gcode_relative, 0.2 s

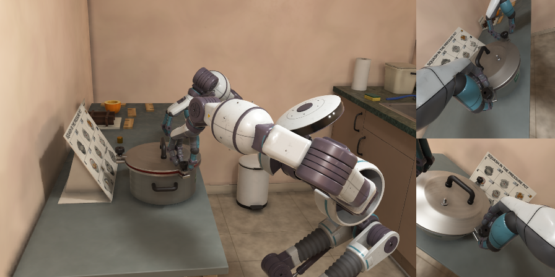R 536 -395 179, 0 0 -100, 99 -15 0, 39, tips 22 28 154, 33 87 155, 9 88 155. L 626 -112 181, -1 1 -100, -36 93 1, 40, tips 21 -28 153, 33 -88 155, 9 -88 154. Base. Camera 1144 1121 762, -41 -84 -34, -90 43 4

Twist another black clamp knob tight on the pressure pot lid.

T1 G91 G1 X0.1 Y0.1 Z0.5 A0.3 B0.2 C15.6 S39.6
T2 G91 G1 X0.4 Y0.4 Z0.0 A0.0 B0.2 C15.9 S39.7
